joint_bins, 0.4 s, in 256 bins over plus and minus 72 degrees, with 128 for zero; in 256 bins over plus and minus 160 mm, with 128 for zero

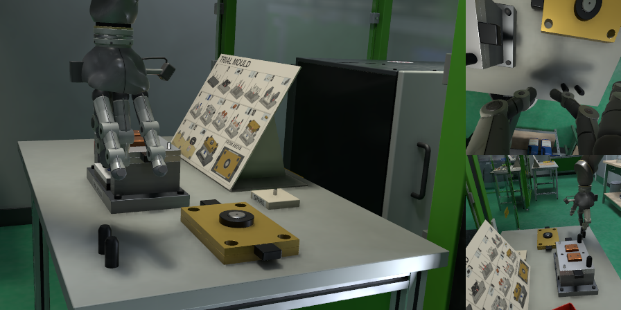R joints 33 31 -19 117 7 41 20, 372 -360 127, 0 0 -100, -8 -100 0, 25, tips 0 -25 176, 30 125 157, 0 23 178, -30 125 157. Torso joints 809. Camera 41 -1190 340, 55 81 -22, 83 -55 5

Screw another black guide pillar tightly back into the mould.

154 134 150 122 110 124 54 42 128 128 128 128 128 128 128 128 128 128 128 128 128
